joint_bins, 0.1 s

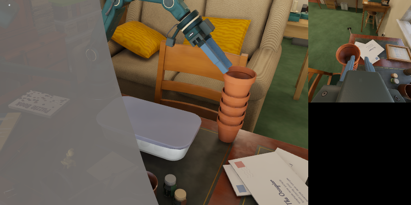R joints -1 22 69 0 41 0, 474 -34 1043, 75 1 -67, 1 -100 0, 30. Camera 617 -753 1362, -38 76 -53, 89 46 2

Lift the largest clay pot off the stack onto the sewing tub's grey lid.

128 127 131 127 124 129 96
